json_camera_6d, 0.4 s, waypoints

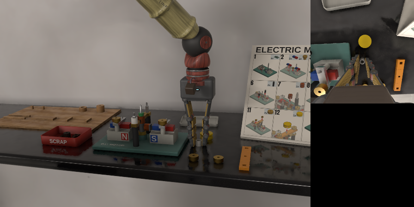R 127 101 980, 5 97 25, 95 3 -31, 19. Camera 376, -5 -97 -26
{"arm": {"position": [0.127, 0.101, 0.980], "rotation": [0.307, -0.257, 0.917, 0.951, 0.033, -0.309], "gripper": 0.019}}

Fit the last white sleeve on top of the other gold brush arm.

{"arm": {"position": [0.126, 0.099, 0.979], "rotation": [0.307, -0.257, 0.916, 0.951, 0.033, -0.309], "gripper": 0.013}}
